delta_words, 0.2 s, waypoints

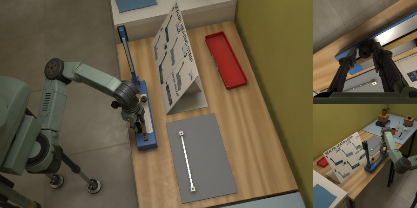R -229 1261 637, 0 100 0, 35 0 94, 38. Base. Camera 1351, -10 86 50, 99 12 0

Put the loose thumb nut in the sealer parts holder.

R right 0 tipaway 0 close 38
